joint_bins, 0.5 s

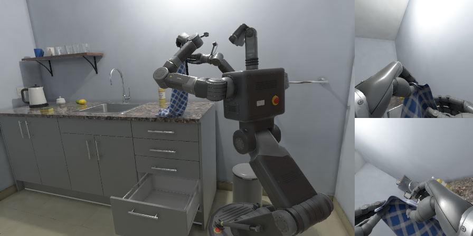R joints 81 11 -43 101 20 -58 134, 567 81 1322, 34 93 14, 94 -34 0, 39, tips 15 20 124, 21 74 125, 4 74 126, -12 75 122, -28 77 109. L joints 104 31 -48 110 22 -87 74, 543 123 1393, 86 -24 -44, -50 -31 -81, 0, tips 9 -38 124, 17 -50 125, 2 -51 127, -13 -47 121, -28 -49 110. Torso joints 252. Camera -811 829 1250, 88 -41 -24, -43 -90 -6

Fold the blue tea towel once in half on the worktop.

130 127 128 126 128 127 128 58 128 135 128 128 122 128 128 119 128 128 120 128 128 120 128 128 128 128 128 128 128 128 0 128 128 128 128 128 128 128 128 128 128 128 128 128 128 128 128
